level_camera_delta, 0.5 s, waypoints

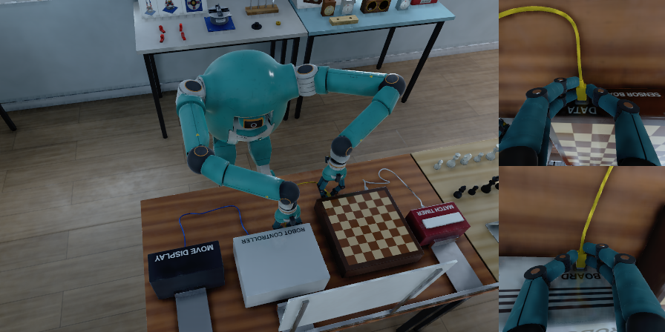R 164 1131 618, 10 100 2, 93 -10 36, 7, tips 0 -13 145, 12 9 146, -12 12 147. L 338 1135 773, -2 98 -18, 99 4 14, 7, tips 0 13 145, 12 -11 145, -12 -13 146. Base. Camera 1178, 2 78 62, 100 -2 0

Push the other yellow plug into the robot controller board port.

R503500486499500500493t500519491i500486494m500484493 L503500486499500500493t500482492i500513494m500515494 B500500500
